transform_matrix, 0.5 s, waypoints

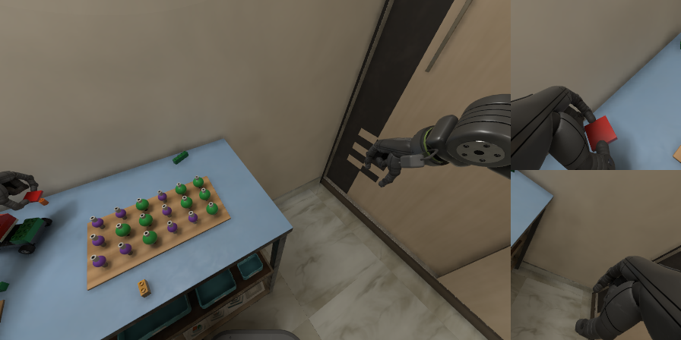R 432 -270 205, 0 -1 -100, 99 17 -1, 26, tips 13 13 105, 13 66 105, 5 37 62, -8 33 56, -18 33 50. L 433 574 114, 7 -25 -97, -97 -25 0, 16, tips 14 -19 91, 14 -58 92, 6 -37 54, -8 -36 48, -19 -35 43. Base. Head 0 46. Camera 133 1 525, 70 0 -72, 0 -100 0
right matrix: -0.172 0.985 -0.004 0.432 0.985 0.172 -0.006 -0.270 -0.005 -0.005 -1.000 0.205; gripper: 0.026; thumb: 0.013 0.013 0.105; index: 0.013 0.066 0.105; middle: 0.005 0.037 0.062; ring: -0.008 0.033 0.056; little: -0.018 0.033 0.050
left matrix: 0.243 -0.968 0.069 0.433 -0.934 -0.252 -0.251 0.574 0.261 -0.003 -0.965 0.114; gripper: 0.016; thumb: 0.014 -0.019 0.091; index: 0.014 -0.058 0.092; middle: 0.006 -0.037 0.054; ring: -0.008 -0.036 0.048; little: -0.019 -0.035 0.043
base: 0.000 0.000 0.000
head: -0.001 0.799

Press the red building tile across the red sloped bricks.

right matrix: -0.172 0.985 -0.005 0.432 0.985 0.172 -0.005 -0.270 -0.004 -0.005 -1.000 0.205; index: 0.013 0.065 0.105; ring: -0.008 0.033 0.055
left matrix: 0.149 -0.988 0.043 0.371 -0.954 -0.156 -0.257 0.645 0.260 -0.003 -0.966 0.114; gripper: 0.002; thumb: 0.014 -0.022 0.089; index: 0.015 -0.052 0.090; little: -0.018 -0.035 0.043
